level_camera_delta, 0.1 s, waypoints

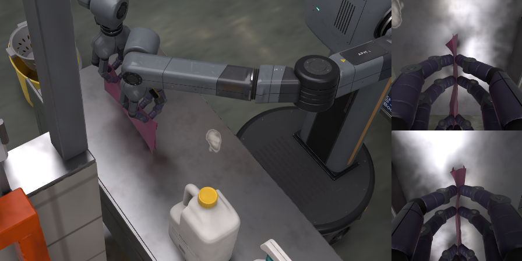R -133 1466 1208, 0 100 -1, 84 0 54, 0, tips 22 -6 177, 22 13 176, -22 10 176, -22 -9 176. L -45 1466 1071, 1 100 0, -84 1 -55, 0, tips 22 5 176, 22 -14 176, -22 -10 176, -22 9 176. Camera 2453, 6 82 57, 100 -7 0

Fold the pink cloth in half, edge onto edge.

R503503502500502501500t500527484i500462477m500464479r500537477 L503503502500500500501t500474484i500537479m500537477r500464478
